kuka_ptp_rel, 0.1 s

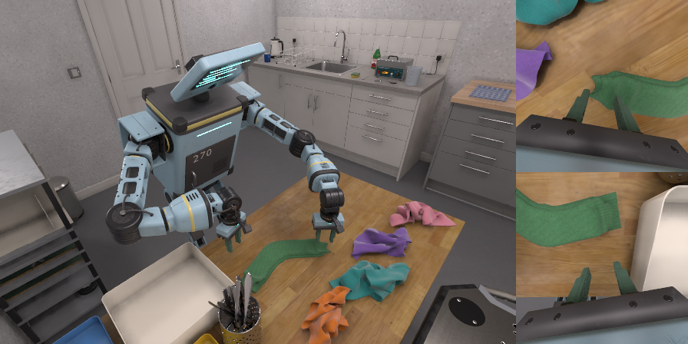R joints 90 43 -86 116 73 -88 61, 412 -170 872, -1 0 -100, 21 -98 0, 41. L joints 92 12 -87 48 79 -78 -8, 610 132 803, -3 -3 -100, -70 -71 4, 44. Torso joints 455. Base. Camera 1008 -600 1651, -61 58 -54, 71 70 -4

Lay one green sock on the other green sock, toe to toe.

L: PTP_REL {A1 -0.61, A2 -0.73, A3 0.36, A4 -1.95, A5 0.36, A6 0.49, A7 -1.38}
